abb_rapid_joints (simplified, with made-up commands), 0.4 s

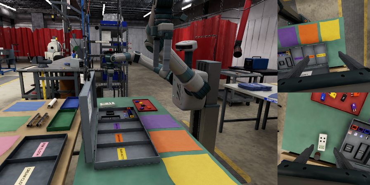R joints 121 45 -113 93 -70 86 -146, 658 -297 179, 4 1 -100, -15 99 0, 86. L joints 132 -2 74 72 53 114 96, 471 567 460, 0 0 -100, 0 100 0, 128. Torso joints 585. Base. Camera 712 1319 537, -19 -95 -24, -98 19 2
T_ROB_R: MoveAbsJ [121.5,44.9,-113.4,92.7,-70.1,85.6,-145.6], v10, fine, tool0;
T_ROB_R: g_MoveTo 86.0;
T_ROB_L: MoveAbsJ [131.7,-1.8,74.3,71.6,53.2,114.4,96.0], v10, fine, tool0;
T_ROB_L: g_MoveTo 128.0;
Set_torso [584.6];
Set_base [0.0,0.0,0.0];

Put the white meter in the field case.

T_ROB_R: MoveAbsJ [114.3,43.1,-115.4,89.6,-72.9,80.5,-147.8], v200, fine, tool0;
T_ROB_R: g_MoveTo 78.4;
T_ROB_L: MoveAbsJ [131.8,-1.8,74.3,71.7,53.2,114.3,95.9], v10, fine, tool0;
Set_base [0.1,-0.1,0.0];
